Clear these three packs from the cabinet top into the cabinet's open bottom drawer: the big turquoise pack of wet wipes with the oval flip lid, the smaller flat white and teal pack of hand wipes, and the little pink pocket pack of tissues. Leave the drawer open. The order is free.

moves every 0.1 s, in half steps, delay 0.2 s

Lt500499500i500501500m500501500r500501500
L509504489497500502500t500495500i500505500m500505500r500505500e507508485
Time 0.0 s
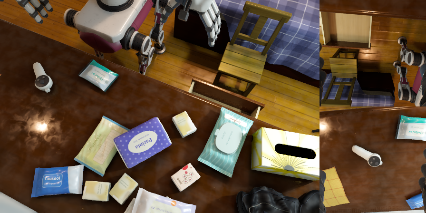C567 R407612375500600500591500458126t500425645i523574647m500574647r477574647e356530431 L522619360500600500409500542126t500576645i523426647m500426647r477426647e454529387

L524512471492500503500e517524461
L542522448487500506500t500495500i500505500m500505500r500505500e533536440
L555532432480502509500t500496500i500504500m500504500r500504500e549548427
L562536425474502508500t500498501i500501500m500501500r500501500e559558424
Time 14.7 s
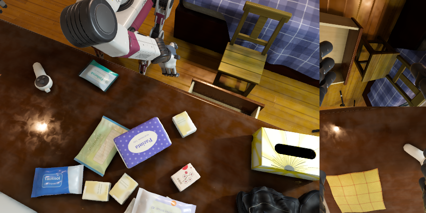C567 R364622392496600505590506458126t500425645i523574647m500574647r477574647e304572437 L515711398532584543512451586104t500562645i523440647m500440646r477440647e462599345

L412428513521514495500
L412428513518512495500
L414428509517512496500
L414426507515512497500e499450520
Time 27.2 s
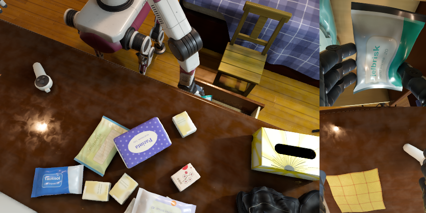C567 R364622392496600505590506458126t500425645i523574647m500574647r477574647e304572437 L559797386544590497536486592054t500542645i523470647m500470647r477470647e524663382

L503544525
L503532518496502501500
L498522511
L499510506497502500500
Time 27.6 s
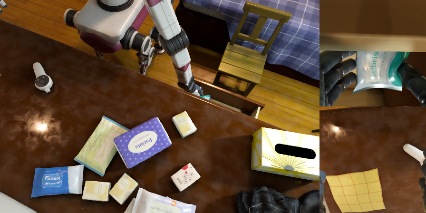C567 R364622392496600505590506458126t500425645i523574647m500574647r477574647e304572437 L560809392543590492538489592054t500542645i523470647m500470647r477470647e516679398

hold
hold
hold
hold
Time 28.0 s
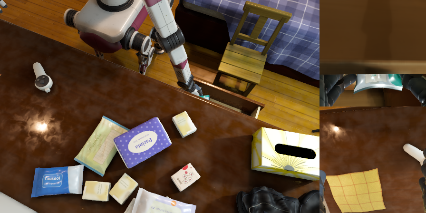C567 R364622392496600505590506458126t500425645i523574647m500574647r477574647e304572437 L560811393543590491539491592054t500542645i523470647m500470647r477470647e512683405

hold
hold
hold
hold
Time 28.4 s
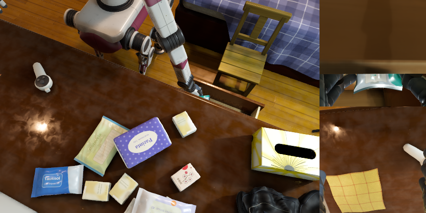C567 R364622392496600505590506458126t500425645i523574647m500574647r477574647e304572437 L560811393543590491539491592054t500542645i523470647m500470647r477470647e512683405

hold
hold
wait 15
Lt500499500i500498500m500497500r500498500
Lt500506500i500487500m500487500r500487500
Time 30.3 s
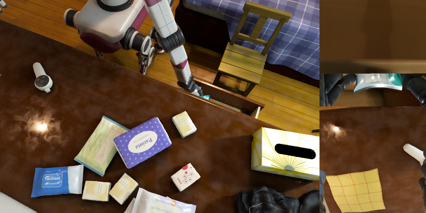C567 R364622392496600505590506458126t500425645i523574647m500574647r477574647e304572437 L560811393543590491539491592054t500542645i523470647m500470647r477470647e512683405

Lt500511500i500479500m500480500r500480500
Lt500511499i500480499m500481499r500480499
Lt500509499i500484499m500486499r500484499
Lt500505499i500493499m500494499r500493499
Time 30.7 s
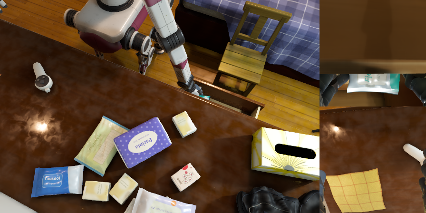C567 R364622392496600505590506458126t500425645i523574647m500574647r477574647e304572437 L560811393543590491539491592075t500549645i523456647m500456647r477456647e512683405

Lt500502500i500499500m500498500r500498500
Lr500501500
hold
Lr500501500
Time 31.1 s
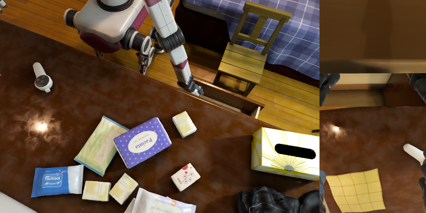C567 R364622392496600505590506458126t500425645i523574647m500574647r477574647e304572437 L560811393543590491539491592090t500555645i523447646m500447646r477446647e512683405

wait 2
L506480488507502500500t500497500
L513454474513502501500t500496500i500502500m500502500r500502500
L518426463520504503500t500497500i500503500m500503500r500504500e556412385
L520406459522504504500i500501500m500501500r500502500e552398386
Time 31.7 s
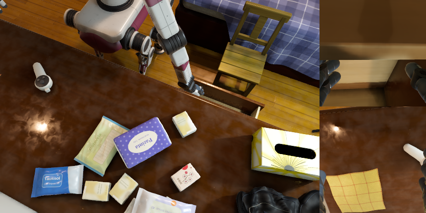C567 R364622392496600505590506458126t500425645i523574647m500574647r477574647e304572437 L561808391543590493540488591089t500554645i523447647m500447647r477447646e514681401

L522396458523504506500t500495500i500503500m500503500r500503500e541392395
L521394463525504507500t500501500i500501500m500501500r500501500e526394408
L519392467522506507500t500498500i500502500m500503500r500503500e515394421
L516392471517506507500i500502500r500502500
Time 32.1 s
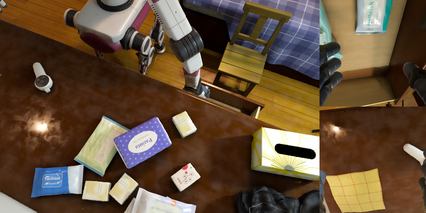C567 R364622392496600505590506458126t500425645i523574647m500574647r477574647e304572437 L565789383540592505544476587084t500551645i523450647m500449647r477450646e525660378

L514392475516506508500
L510390476516506508500
L508388477514506510500t500498500i500502500m500502500r500502500
L508388477513506508500t500499500i500501500m500501500r500501500
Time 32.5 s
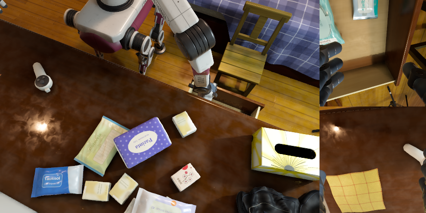C567 R364622392496600505590506458126t500425645i523574647m500574647r477574647e304572437 L568766377535593514550469581081t500550645i523452647m500451647r477452646e528638364

L508388480510506508500r500500501
L505386479510508508500i500499500r500499500
L502388479510508508500
L501388480509508506500e444420473
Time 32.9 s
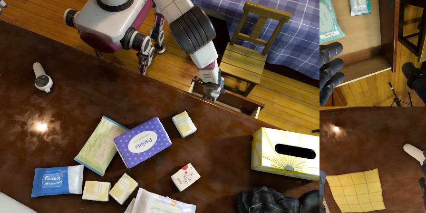C567 R364622392496600505590506458126t500425645i523574647m500574647r477574647e305572437 L569742373529594519556467576079t500549645i523453647m500452647r477452647e523617354

L499388478507508507500e447422481
L497388478506508508500e444422486
L496390476505508507500e445426492
L493390473505508507500
